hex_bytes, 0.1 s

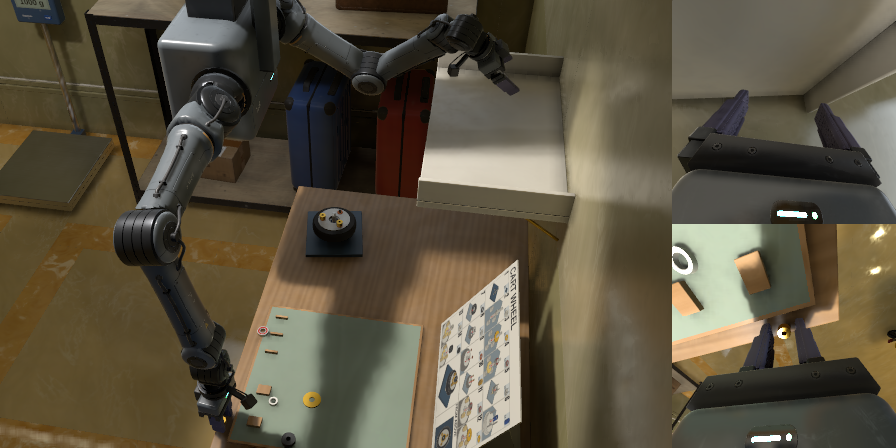R -281 1441 882, 0 100 0, -29 0 -96, 32. L 425 997 1600, 65 71 27, -5 -31 95, 94. Base. Camera 1459, -1 69 73, 100 2 0

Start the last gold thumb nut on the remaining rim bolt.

800800800800800800E7A800800800800800800000800800800
